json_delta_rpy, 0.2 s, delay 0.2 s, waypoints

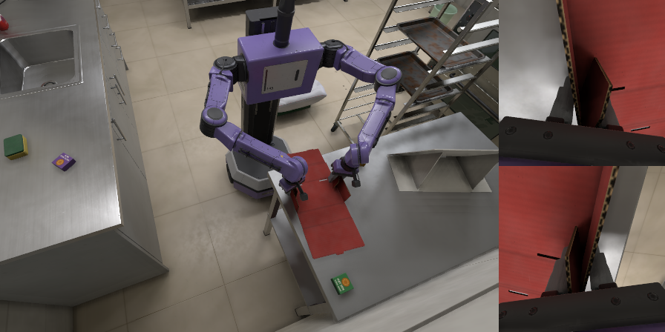R 558 -98 815, -5 13 -99, 30 -95 -14, 22. L 563 108 815, -5 -13 -99, -33 -93 14, 23. Base. Camera 961 -439 1802, -49 18 -85, 29 96 3

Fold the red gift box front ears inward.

{"right": {"position": {"x": -4.2, "y": -7.1, "z": 0.0}, "rotation": {"roll": -1.6, "pitch": -0.5, "yaw": -13.9}, "grip": 0.10}, "left": {"position": {"x": -4.4, "y": -0.7, "z": 2.0}, "rotation": {"roll": 1.6, "pitch": -0.4, "yaw": 14.9}, "grip": 0.09}, "base": {"forward": -0.1, "left": 0.0, "turn_left": 0.0}}
